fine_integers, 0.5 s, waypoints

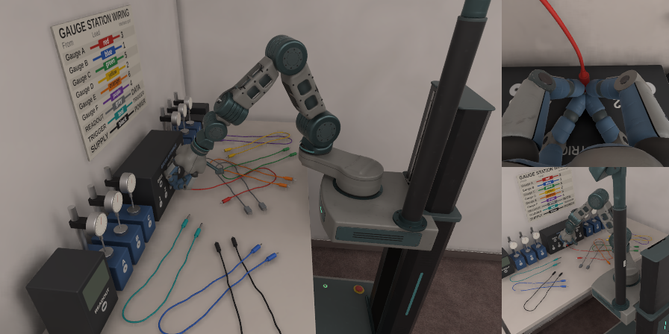R 658 40 925, 57 0 -82, 59 70 40, 4, tips 0 -15 154, 14 0 154, 0 9 152, -9 0 152. Base. Camera 287 956 1566, 11 -85 -52, -99 -13 0
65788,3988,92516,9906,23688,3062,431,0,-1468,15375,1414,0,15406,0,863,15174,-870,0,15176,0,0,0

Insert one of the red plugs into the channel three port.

65921,3883,91897,10465,23229,2934,0,0,229,14375,-1387,0,13405,0,-1432,13477,1425,0,13479,3,0,-3
